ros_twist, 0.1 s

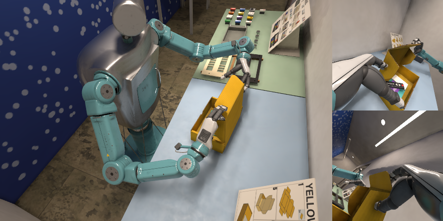R 526 -125 1001, 28 90 -34, 10 32 94, 73, tips 15 3 124, 21 92 125, 4 90 125. L 528 139 950, -51 -68 -53, -80 60 0, 96, tips 15 12 123, 21 -103 125, 4 -106 125. Base. Camera 577 -598 1590, -33 57 -75, 91 39 -11

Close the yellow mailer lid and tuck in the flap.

right_twist: {linear: {x: -0.006, y: 0.003, z: 0.001}, angular: {x: 0.00, y: 0.00, z: 0.00}}
right_gripper: {position: 0.071}
right_thumb: {thumb_x: 0.000, thumb_y: 0.000, thumb_z: 0.000}
right_index: {index_x: 0.000, index_y: 0.000, index_z: 0.000}
right_middle: {middle_x: 0.000, middle_y: 0.000, middle_z: 0.000}
left_twist: {linear: {x: 0.000, y: 0.000, z: 0.000}, angular: {x: 0.00, y: 0.00, z: 0.00}}
left_gripper: {position: 0.096}
left_thumb: {thumb_x: 0.000, thumb_y: 0.000, thumb_z: 0.000}
left_index: {index_x: 0.000, index_y: 0.000, index_z: 0.000}
left_middle: {middle_x: 0.000, middle_y: 0.000, middle_z: 0.000}
cmd_vel: {linear: {x: 0.000, y: 0.000}, angular: {z: 0.00}}
